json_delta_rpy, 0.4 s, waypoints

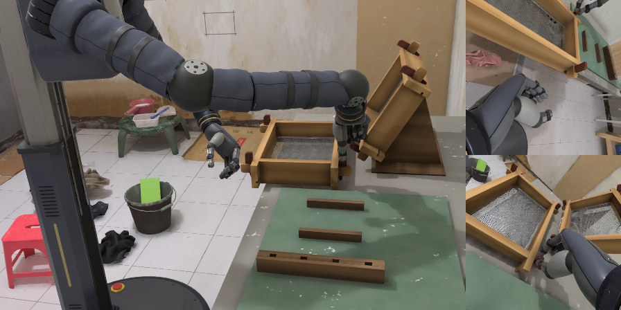R 641 -172 897, -1 1 -100, 19 98 1, 0, tips 16 39 123, 20 56 125, 6 45 62, -10 43 56, -22 42 51. L 341 -55 829, -24 -90 -37, -86 3 50, 24, tips 15 -27 124, 21 -67 125, 4 -66 125, -13 -67 122, -28 -69 109. Camera 472 -1287 1413, -7 91 -41, 100 4 -8

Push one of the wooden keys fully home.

{"right": {"position": {"x": 0.0, "y": -2.1, "z": 4.0}, "rotation": {"roll": 0.2, "pitch": 0.4, "yaw": -0.1}, "grip": 0.01, "thumb": {"thumb_x": 1.2, "thumb_y": 8.5, "thumb_z": -2.8}, "index": {"index_x": -2.0, "index_y": -12.5, "index_z": -5.1}, "middle": {"middle_x": 0.0, "middle_y": 0.0, "middle_z": 0.3}, "ring": {"ring_x": 0.1, "ring_y": -0.4, "ring_z": 0.0}, "little": {"little_x": 0.6, "little_y": -0.8, "little_z": 0.7}}, "left": {"position": {"x": -0.1, "y": 0.3, "z": 0.3}, "rotation": {"roll": -0.3, "pitch": 0.5, "yaw": 0.4}, "thumb": {"thumb_x": 0.2, "thumb_y": 0.2, "thumb_z": 0.1}, "index": {"index_x": 0.0, "index_y": 0.1, "index_z": 0.0}, "middle": {"middle_x": 0.0, "middle_y": -0.2, "middle_z": 0.1}, "ring": {"ring_x": -0.1, "ring_y": -1.3, "ring_z": 0.1}, "little": {"little_x": -0.1, "little_y": -0.2, "little_z": 0.0}}}
